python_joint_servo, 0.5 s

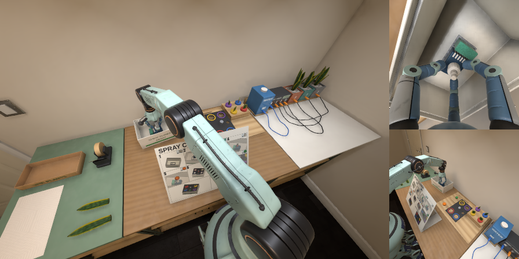R joints -21 66 41 -1 69 10, 651 247 69, 0 0 -100, 98 20 0, 38, tips 0 -27 146, 23 13 147, -24 13 146. Torso joints 322. Base. Head -18 50. Camera 41 186 709, 61 -20 -77, -31 -95 0
arm.servo_j([-0.361, 1.147, 0.720, -0.025, 1.207, 0.171])
arm.gripper.move(0.038)
arm.move_thumb(0.000, -0.027, 0.146)
arm.move_index(0.023, 0.013, 0.147)
arm.move_middle(-0.024, 0.013, 0.146)
torso.move(0.322)
base.move(0.000, 0.000, 0.000)
head.move(-0.316, 0.873)

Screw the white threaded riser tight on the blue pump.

arm.servo_j([-0.360, 1.154, 0.708, -0.022, 1.218, -0.964])
head.move(-0.313, 0.872)
